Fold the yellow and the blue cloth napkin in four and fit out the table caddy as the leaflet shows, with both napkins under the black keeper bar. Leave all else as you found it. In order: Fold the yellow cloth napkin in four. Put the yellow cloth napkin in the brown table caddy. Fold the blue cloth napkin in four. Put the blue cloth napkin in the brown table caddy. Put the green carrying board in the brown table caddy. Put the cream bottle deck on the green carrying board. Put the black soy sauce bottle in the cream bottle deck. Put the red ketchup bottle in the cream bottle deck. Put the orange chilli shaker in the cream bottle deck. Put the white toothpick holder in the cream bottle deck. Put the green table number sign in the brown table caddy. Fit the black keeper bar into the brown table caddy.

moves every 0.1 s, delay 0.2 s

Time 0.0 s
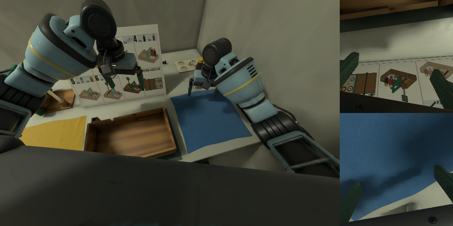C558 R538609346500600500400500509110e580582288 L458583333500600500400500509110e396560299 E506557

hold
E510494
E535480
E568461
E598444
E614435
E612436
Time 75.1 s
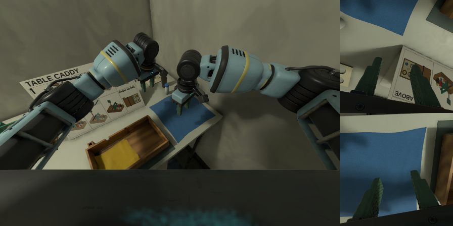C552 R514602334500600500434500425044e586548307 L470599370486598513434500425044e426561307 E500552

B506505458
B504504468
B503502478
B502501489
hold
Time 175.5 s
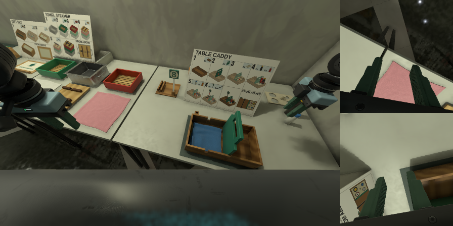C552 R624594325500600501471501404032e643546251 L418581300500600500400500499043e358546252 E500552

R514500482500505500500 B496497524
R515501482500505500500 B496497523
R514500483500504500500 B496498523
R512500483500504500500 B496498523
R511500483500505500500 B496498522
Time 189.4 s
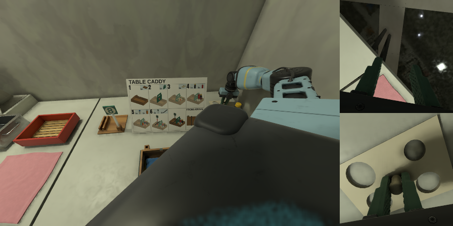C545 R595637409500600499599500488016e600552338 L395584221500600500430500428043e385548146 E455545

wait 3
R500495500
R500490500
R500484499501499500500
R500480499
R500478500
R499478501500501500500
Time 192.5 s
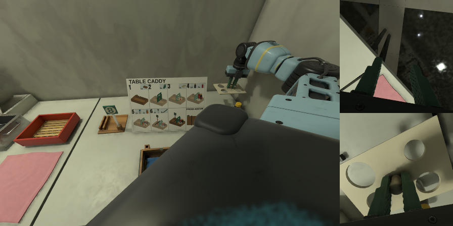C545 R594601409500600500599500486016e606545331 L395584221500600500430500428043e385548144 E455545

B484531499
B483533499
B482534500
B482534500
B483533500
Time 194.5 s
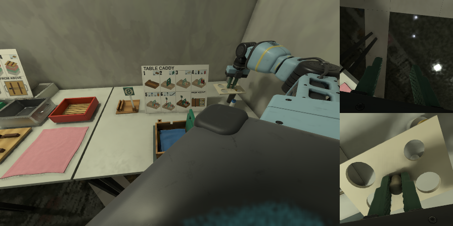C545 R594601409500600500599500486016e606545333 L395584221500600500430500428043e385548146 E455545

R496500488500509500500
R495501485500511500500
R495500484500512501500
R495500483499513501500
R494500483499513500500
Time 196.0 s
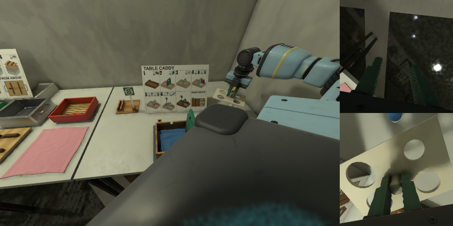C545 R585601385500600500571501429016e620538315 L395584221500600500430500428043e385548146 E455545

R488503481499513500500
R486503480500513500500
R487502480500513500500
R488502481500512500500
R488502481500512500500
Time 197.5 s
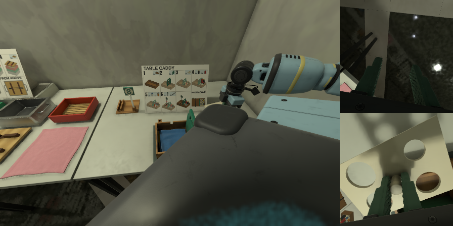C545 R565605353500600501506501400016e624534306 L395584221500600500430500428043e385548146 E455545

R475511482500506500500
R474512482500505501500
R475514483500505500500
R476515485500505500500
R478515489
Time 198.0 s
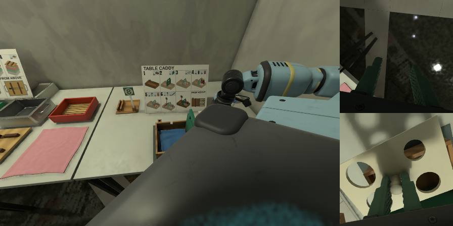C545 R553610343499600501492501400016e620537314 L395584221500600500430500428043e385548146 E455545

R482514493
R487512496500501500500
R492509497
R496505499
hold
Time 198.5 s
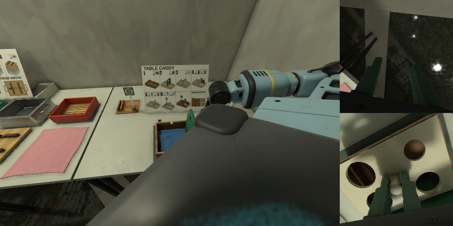C545 R543618339500600501488501401016e615541323 L395584221500600500430500428043e385548146 E455545

hold
hold
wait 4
E509505
E533518
E564536
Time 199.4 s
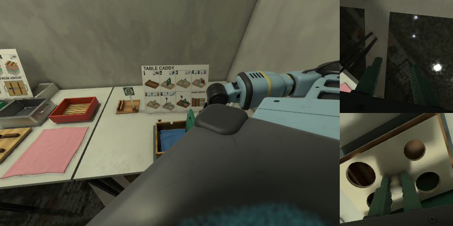C545 R543619338500600501487501401016e615541323 L394584222500600500430500429043e385548147 E455545

E590551
E599556
E586549
E556531
hold
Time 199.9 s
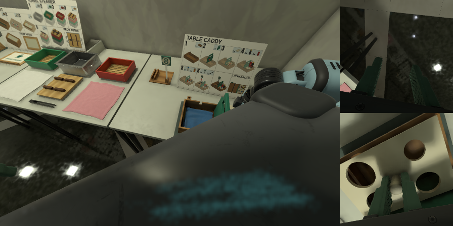C559 R583615314500600501448501415016e642537271 L399580268500600500407500463043e360544205 E479559

hold
hold
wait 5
R500501500
R499503499
R498504499
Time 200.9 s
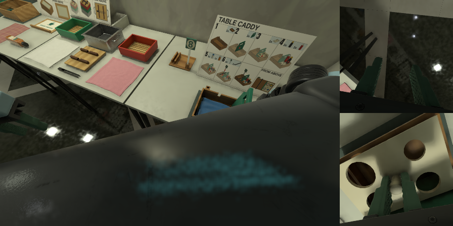C562 R590614307500600501440501420016e645536257 L403579279500600500404500473043e358543219 E485562

R498504500500499500500
R498503500
R499504500
R499505500
R500505500
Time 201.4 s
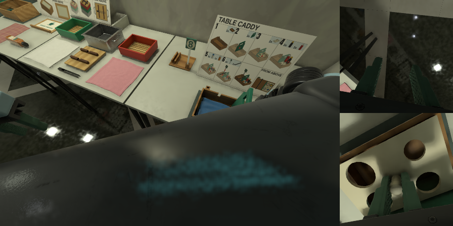C562 R589616307500600501440501420016e645537259 L403579279500600500404500473043e358543219 E485562

R500504500
R500505500
R500505500
R500499500
hold
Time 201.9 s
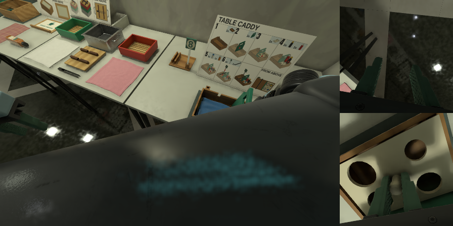C562 R589618307499600500441499420016e645537260 L403579279500600500404500473043e358543219 E485562

hold
hold
hold
hold
hold
R501499501
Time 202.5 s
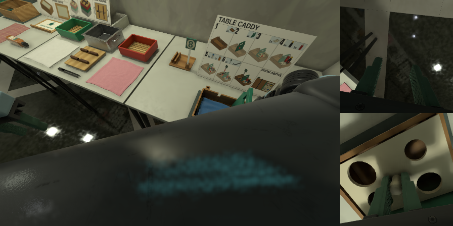C562 R589618307500600501441501420016e645537260 L403579279500600500404500473043e358543219 E485562

R501498501
R501499502
R501500502
R501501501
R500502500
R500504500
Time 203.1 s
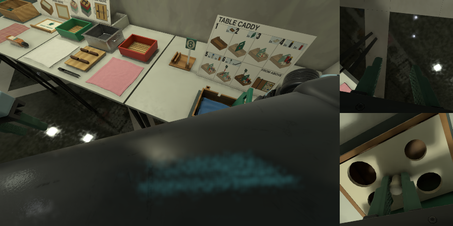C562 R589618307500600501441501420016e645537259 L403579279500600500404500473043e358543219 E485562

R500505500
R500504500
R500504500
R500504500
R500504500
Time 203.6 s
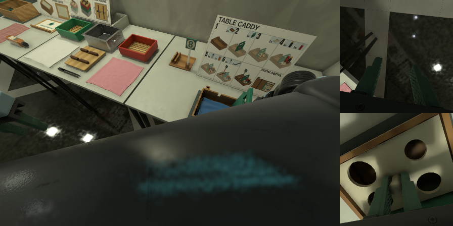C562 R589620307500600501440501420016e644537260 L403579279500600500404500473043e358543219 E485562

R499504500
R499504500
R500505499
R500505499
R500505500
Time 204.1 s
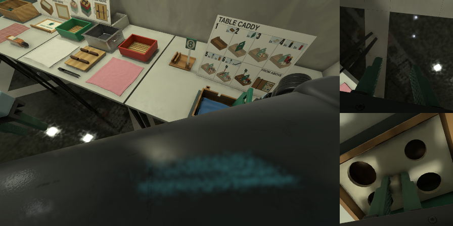C562 R589622307500600501441501420016e644538261 L403579279500600500404500473043e358543219 E485562

R500504500
R500500500500500500500
hold
hold
hold
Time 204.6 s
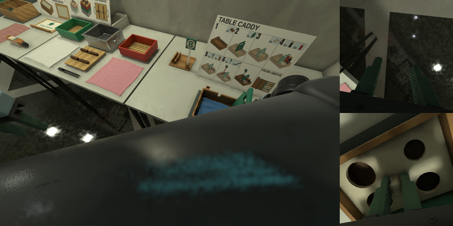C562 R589623307500600501441501420016e644538262 L403579279500600500404500473043e358543219 E485562

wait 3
R500500500499500501500
R500500500499500501514
R501500500500500500504
hold
R500500500
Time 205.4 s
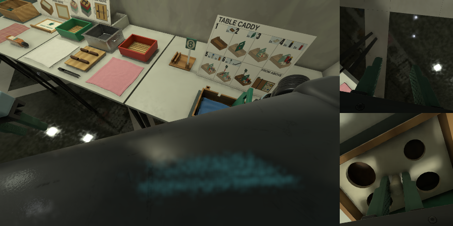C562 R589623307500600501441501420020e644538262 L403579279500600500404500473043e358543219 E485562

R500500500500500500509
R500496501
R500489501500500500510
R502480500
R504474498499501500505
R508472498499504500500
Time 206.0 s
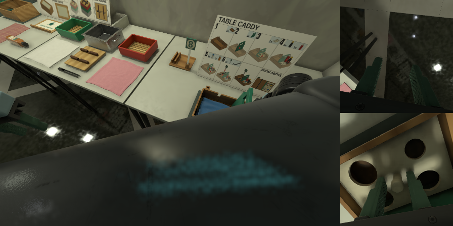C562 R590620307500600501441501420031e645537259 L403579279500600500404500473043e358543219 E485562

R513473499500506501506
R515474499500507501500
R515475498499508500500
R511481498499506500500
R507488500500503500500e500501491
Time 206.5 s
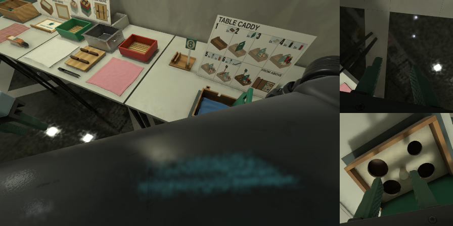C562 R595605306499600500433500426042e645532249 L403579279500600500404500473043e358543219 E485562

R504494500500502500500
R501498500500501500505
hold
hold
R500501500499500500497
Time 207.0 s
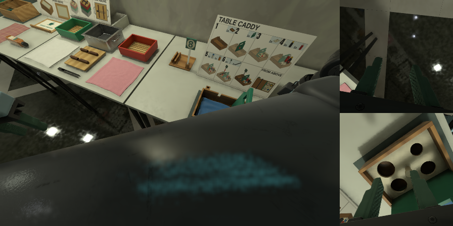C562 R598600306499600500429500429047e645531246 L403579279500600500404500473043e358543219 E485562

hold
hold
hold
R505499502501503500500
R511497504501507500500
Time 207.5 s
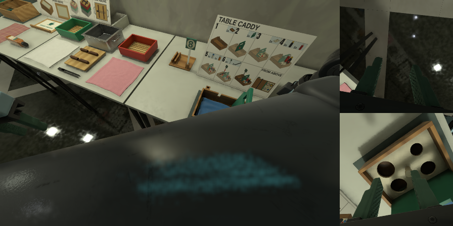C562 R598600306499600499429499429044e645532247 L403579279500600500404500473043e358543219 E485562

R518496507502511500505
R523495509502514501504
R525496509502515501500
R526496510502515500500
R526496510502516500500
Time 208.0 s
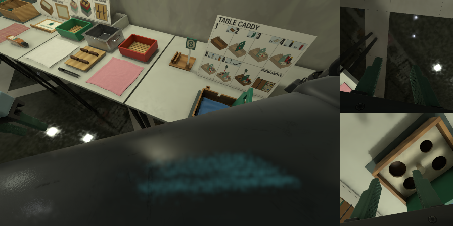C562 R607598309498600502418500443048e645530242 L403579279500600500404500473043e358543219 E485562

R526495510502516501504e500502494
R526495510502515501500
R526495510502515500500
R527496509502516500500
R528496510502516500503
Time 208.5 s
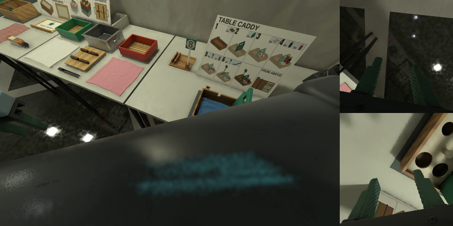C562 R621596315498600506405500469052e645530239 L403579279500600500404500473043e358543219 E485562

R528497510502515500500
R527498510503515500500
R528499510503515499500e500504501
R529500510503515499503
R529500511503515499500
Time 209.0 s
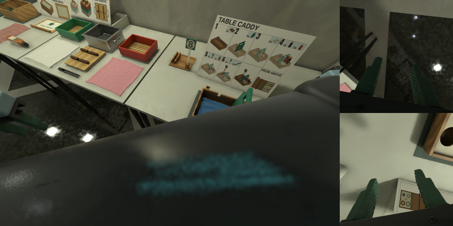C562 R636595321501599511400501498055e645530239 L403579279500600500404500473043e358543219 E485562

R529500510503516499500
R529501510502515499500
R529501511502515499503
R529501512503515498500
R529501512503515498500
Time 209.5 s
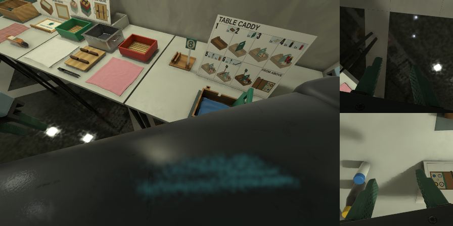C562 R652594326505599514404501527061e645530242 L403579279500600500404500473043e358543219 E485562

R530501511503516499500
R530501511503516499500
R530501512503515499500
R529502513503515499505
R531504513502514498500
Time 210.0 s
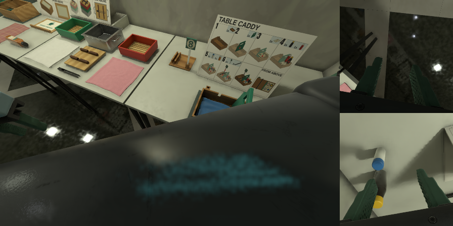C562 R668595332512598517416501554061e645532249 L403579279500600500404500473043e358543219 E485562

R533505514502512498497
R532505514502511498500
R528506513501509498500
R521505510501507498500
R515504506501505499500
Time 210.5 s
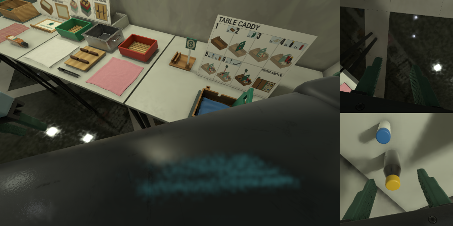C562 R685597340518597517431500572063e644537262 L403579279500600500404500473043e358543219 E485562

R508502503
R502501501
hold
hold
hold
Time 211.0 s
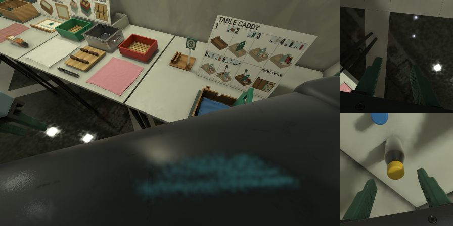C562 R690599342520597517435500576063e643538265 L403579279500600500404500473043e358543219 E485562

hold
R501504500
R502509501
R502515502
R502518502
R502519502
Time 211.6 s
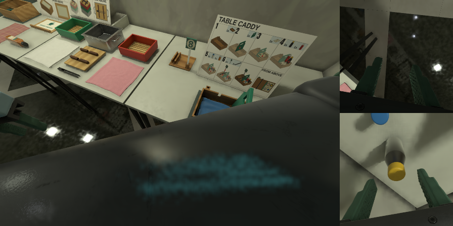C562 R691601343520597517435500576063e643539266 L403579279500600500404500473043e358543219 E485562

R502519502500500500503
R501520501
R500520501500500500497
R500520500
R500519500
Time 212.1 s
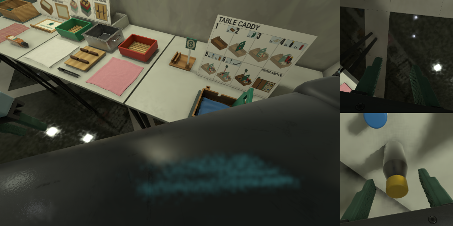C562 R691612343520597516435500576066e642542270 L403579279500600500404500473043e358543219 E485562

R500514500
R500508500
R500503500
R500501500
hold
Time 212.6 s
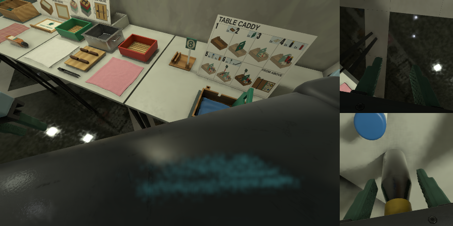C562 R691620343520597516435500576061e642543272 L403579279500600500404500473043e358543219 E485562

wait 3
R499500500
hold
hold
R500500499
hold
R500500500500500500460
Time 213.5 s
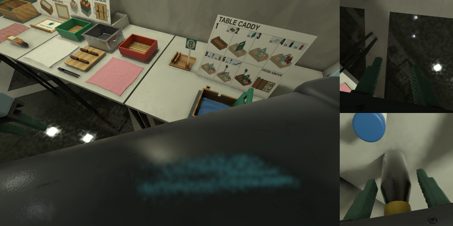C562 R691620343520597516435500576061e642543272 L403579279500600500404500473043e358543219 E485562

R500500500500500500460
R500500500500500500460
R500500500500500500460
R500500500500500500490
R500500500500500500490
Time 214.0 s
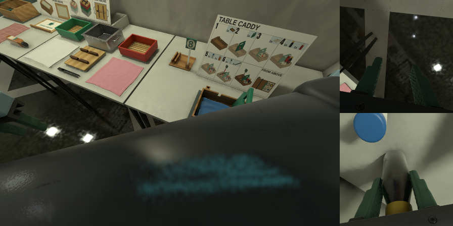C562 R691620343520597517435500576040e642543272 L403579279500600500404500473043e358543219 E485562

R500500500500500500490
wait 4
R500493500
R499485501
R496476501500499500500
R492471501500498500500
R487469500500497500500
R482471500500496500500e504493483
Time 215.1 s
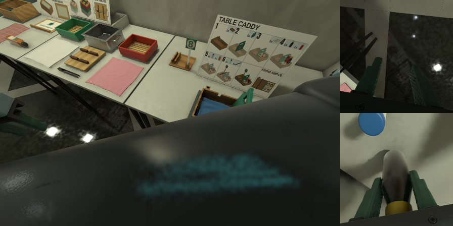C562 R689611344520597517434500575040e643540268 L403579279500600500404500473043e358543219 E485562

R478474500500496500500
R476477500501496500500
R474483497500495500500
R472487495500494500500
R471493491500493500500
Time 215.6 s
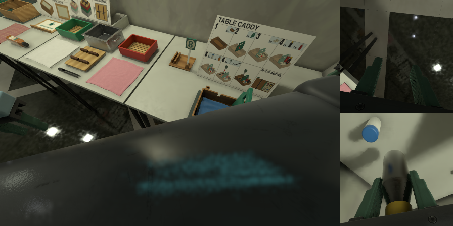C562 R677598343519596519428500570040e644537260 L403579279500600500404500473043e358543219 E485562

R469497489500493501500
R468499488500493501500
R468499488500493500500
R468499487500493500500
R467499488499492501500e500498485
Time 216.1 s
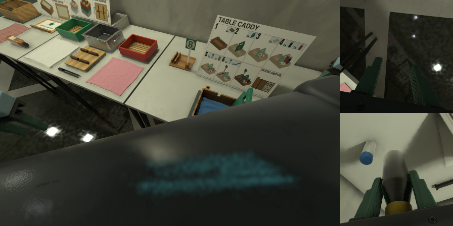C562 R661596338517596521420501560040e645533250 L403579279500600500404500473043e358543219 E485562

R467499488499493501500
R468499488500493500500
R468499488500493500500
R467499488500493500500
R467499488500493500500
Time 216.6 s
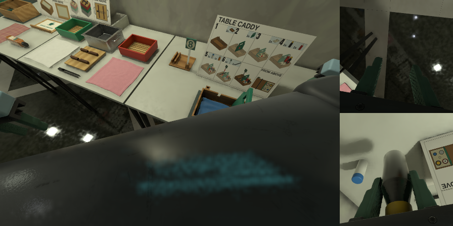C562 R643596331513596523412501548040e645531243 L403579279500600500404500473043e358543219 E485562

R467499488500493501500
R467500488500493501500e500501494
R467500488500493500500
R468502488500494500500
R469505487499495500500
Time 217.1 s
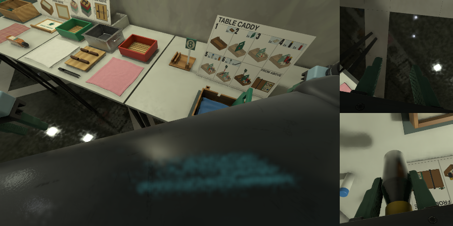C562 R623596324510596525406501535040e645530239 L403580279500600500404500473043e357543219 E485562

R469505487499495500500
R469505488500495500500
R470507489500495501500e500504504
R472509490500495501500
R479513492
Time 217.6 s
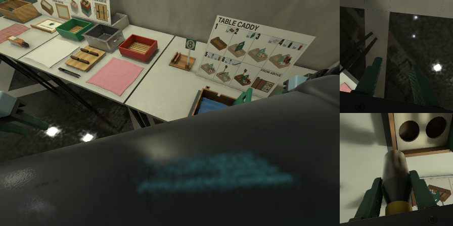C562 R608599318508596525404501528040e645529240 L403579279500600500404500473043e358543219 E485562

R486515495
R491515497
R495511498
R497506499
hold
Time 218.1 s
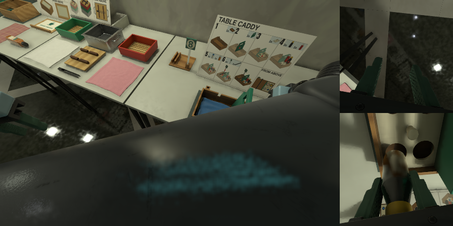C562 R601606314507597525403500525040e645530244 L403579279500600500404500473043e358543219 E485562

R500499500
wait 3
R499500500
R498502501
R498503501
R499503500
